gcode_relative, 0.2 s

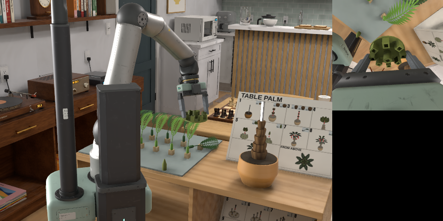R 204 -365 214, -33 -6 -94, 19 -98 0, 94. Base. Camera -1272 202 686, 92 -28 -28, -28 -96 2

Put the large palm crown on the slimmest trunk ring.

G91 G1 X-26.3 Y-35.7 Z16.9 A0.2 B-0.2 C-2.7 S83.8
